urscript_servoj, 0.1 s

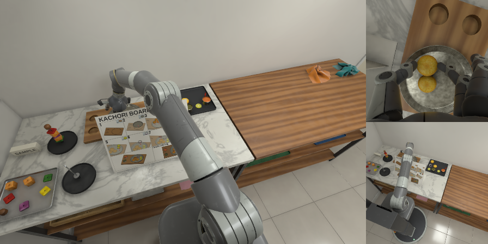R joints -11 69 19 48 -18 74 -17, 744 326 62, -8 33 -94, 97 23 -1, 48, tips 0 -36 176, 30 109 169, 0 35 178, -30 108 169. Torso joints 803. Base. Camera 13 135 827, 61 -18 -77, -28 -96 0
servoj([-0.1911, 1.2092, 0.3262, 0.8291, -0.3173, 1.2978, -0.3052])
rq_move(175)
set_thumb([0.000, -0.036, 0.176])
set_index([0.030, 0.109, 0.169])
set_middle([0.000, 0.035, 0.178])
set_ring([-0.030, 0.108, 0.169])
set_torso([0.803])
set_base([0.000, 0.000, 0.0000])

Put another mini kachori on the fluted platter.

servoj([-0.1908, 1.2232, 0.3267, 0.8302, -0.3122, 1.2792, -0.3033])
rq_move(200)
set_thumb([0.000, -0.031, 0.175])
set_index([0.030, 0.108, 0.169])
set_middle([0.000, 0.028, 0.176])
